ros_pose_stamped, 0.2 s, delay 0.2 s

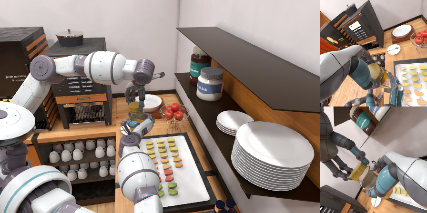R 598 -208 472, 50 85 -17, 86 -51 0, 74, tips 20 11 153, 29 105 155, 5 106 154. L 608 -199 546, -2 -1 -100, -30 -96 2, 62, tips 22 -19 153, 30 -100 155, 6 -102 154. Camera -111 -856 1110, 70 50 -51, 58 -81 1
right_pose: {position: {x: 0.5982, y: -0.2083, z: 0.4722}, orientation: {x: -0.664, y: -0.381, z: -0.559, w: 0.318}}
right_gripper: {position: 0.0744}
right_thumb: {thumb_x: 0.0203, thumb_y: 0.0108, thumb_z: 0.1535}
right_index: {index_x: 0.0290, index_y: 0.1052, index_z: 0.1546}
right_middle: {middle_x: 0.0053, middle_y: 0.1059, middle_z: 0.1543}
left_pose: {position: {x: 0.6076, y: -0.1986, z: 0.5464}, orientation: {x: 0.989, y: -0.149, z: -0.007, w: 0.007}}
left_gripper: {position: 0.0617}
left_thumb: {thumb_x: 0.0218, thumb_y: -0.0189, thumb_z: 0.1534}
left_index: {index_x: 0.0303, index_y: -0.1000, index_z: 0.1547}
left_middle: {middle_x: 0.0064, middle_y: -0.1020, middle_z: 0.1545}

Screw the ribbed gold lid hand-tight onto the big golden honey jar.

right_pose: {position: {x: 0.5988, y: -0.2066, z: 0.4728}, orientation: {x: -0.664, y: -0.380, z: -0.559, w: 0.319}}
right_gripper: {position: 0.0597}
right_thumb: {thumb_x: 0.0254, thumb_y: 0.0459, thumb_z: 0.1484}
right_index: {index_x: 0.0290, index_y: 0.0832, index_z: 0.1526}
right_middle: {middle_x: 0.0059, middle_y: 0.0933, middle_z: 0.1525}
left_pose: {position: {x: 0.6092, y: -0.1955, z: 0.5367}, orientation: {x: 0.996, y: -0.093, z: -0.006, w: 0.003}}
left_gripper: {position: 0.0471}
left_thumb: {thumb_x: 0.0238, thumb_y: -0.0519, thumb_z: 0.1463}
left_index: {index_x: 0.0295, index_y: -0.0778, index_z: 0.1515}
left_middle: {middle_x: 0.0067, middle_y: -0.0891, middle_z: 0.1516}
